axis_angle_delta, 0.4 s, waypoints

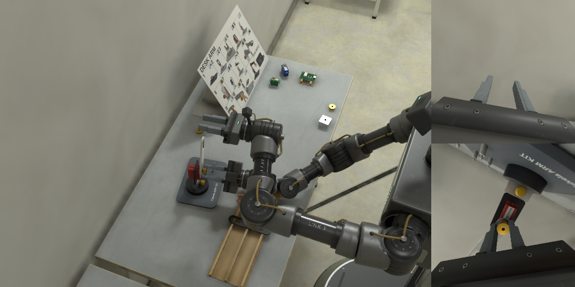R 731 79 116, 98 20 2, -14 78 -61, 24. L 726 76 380, 98 20 4, 21 -95 -25, 44. Base. Camera 176 1032 1657, 30 -55 -78, -90 -43 -3

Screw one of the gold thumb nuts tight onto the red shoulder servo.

right position: 0.0 0.0 0.0; rotation: 0.99 0.11 -0.03 2.1; gripper: 3.4
left position: 0.0 0.0 0.0
base: 0.0 0.0 0.0
